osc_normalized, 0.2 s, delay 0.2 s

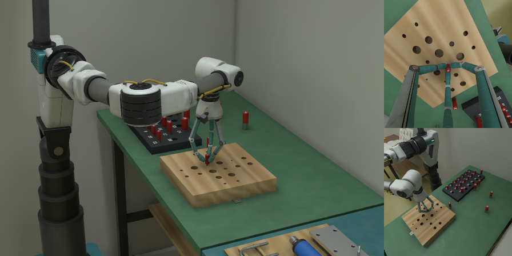R 413 -372 931, -2 2 -100, -39 92 3, 11, tips 0 -11 199, 11 6 199, -11 6 199. Base. Camera -356 -1986 1819, 37 84 -40, 91 -41 0

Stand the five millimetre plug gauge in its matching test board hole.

[0.000, 0.000, 0.075, 0.000, 0.000, 0.000, 0.77, 0.000, -0.020, 0.000, 0.008, 0.009, 0.000, -0.008, 0.009, 0.000, 0.000, 0.000, 0.000]
